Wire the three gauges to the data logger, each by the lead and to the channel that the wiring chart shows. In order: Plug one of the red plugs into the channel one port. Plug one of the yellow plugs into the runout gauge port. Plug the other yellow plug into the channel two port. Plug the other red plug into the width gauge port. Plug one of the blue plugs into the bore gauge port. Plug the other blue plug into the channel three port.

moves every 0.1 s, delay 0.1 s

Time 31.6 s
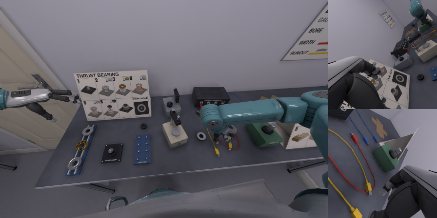C549 R570625307507598480599496516023t515520624i515573625m507543574e606553299 L401582321527594520425534443096t515512623i521394624m504394625e382582241

R500501497500504500500
hold
hold
hold
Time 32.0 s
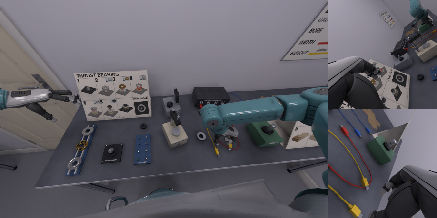C549 R570625306506598480600496509023t515520624i515573625m507543574e606553299 L401583321527594521425534443096t515512623i521394624m504394625e382582241

R500514500
R500529499
R500537499
R500535499e491514503
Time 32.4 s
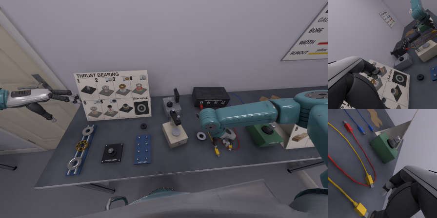C549 R570633306506598480599495509023t515520624i515573625m507543574e605556299 L401583321527594520425534443096t515512623i521394624m504394625e382582241

R500528500
R500520500500500500500
R500514500
R501510500
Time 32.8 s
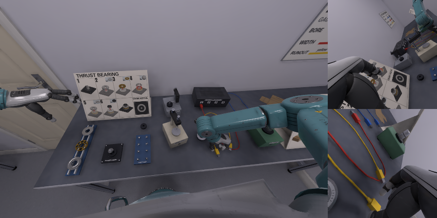C549 R570644306506598480599495509023t515520624i515573625m507543574e601562300 L401582321527594521425534443096t515512623i521394624m504394625e382582241

R501506500
hold
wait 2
Rt500505500i500496500
hold
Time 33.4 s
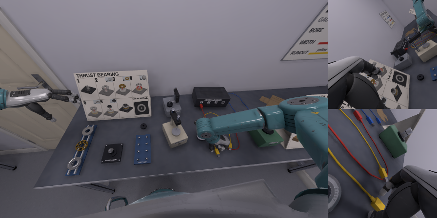C549 R570646306506598480599495509023t515520624i515573625m507543574e601562300 L401582321527594521425534443096t515512623i521394624m504394625e382582241

Ri500495500
Rt500504500i500495500
Rt500504500i500495500
Ri500495500
